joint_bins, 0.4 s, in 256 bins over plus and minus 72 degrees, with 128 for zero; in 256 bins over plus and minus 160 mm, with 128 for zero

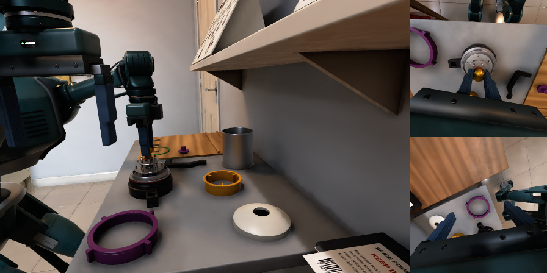R joints 155 77 -123 109 -66 115 135, 330 -394 222, -1 0 -100, -98 20 1, 110. L joints 107 -5 -92 77 -73 91 71, 403 -112 113, 0 0 -100, 19 98 0, 25. Torso joints 266. Base. Camera 466 -706 286, 14 96 -25, 99 -16 -4

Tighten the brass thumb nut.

128 128 128 128 128 128 128 255 124 128 133 128 122 132 52 0 128 128 128 128
